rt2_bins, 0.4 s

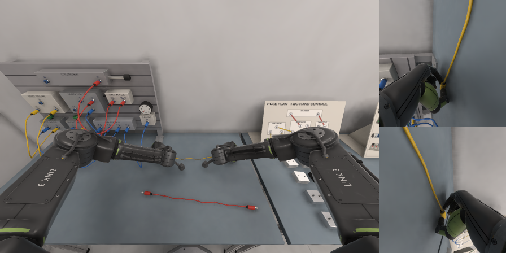R 548 -249 852, 3 -71 -71, 100 5 0, 12, tips 17 28 106, 17 66 108, 6 43 74, -10 41 65, -21 39 59. L 549 203 853, 10 70 -71, -99 14 0, 3, tips 18 -34 106, 19 -58 108, 7 -45 63, -10 -43 56, -22 -42 51. Base. Head 0 40. Camera 109 0 1441, 76 0 -65, 0 -100 0

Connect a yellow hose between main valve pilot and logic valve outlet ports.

0 128 128 128 128 128 128 245 128 129 128 128 124 128 128 128 128 128 128 128 128 128 128 128 128 128 128 128 128 255 128 131 129 128 126 129 128 129 129 128 128 129 128 129 129 128 128 128 128 128
